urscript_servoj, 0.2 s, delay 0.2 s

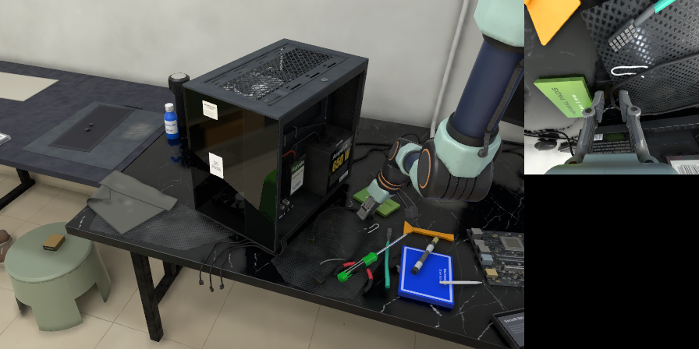R joints -40 3 65 17 -55 -53, 256 290 23, 3 34 -94, -100 8 0, 26. Torso joints 477. Base. Camera -587 -169 789, 57 59 -58, 73 -69 1
servoj([-0.7034, 0.0574, 1.1391, 0.2977, -0.9649, -0.9259])
rq_move(187)
set_torso([0.477])
set_base([0.000, 0.000, 0.0000])

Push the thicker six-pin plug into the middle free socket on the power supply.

servoj([-0.6830, -0.0090, 1.3204, 0.2927, -1.0919, -0.9577])
rq_move(185)
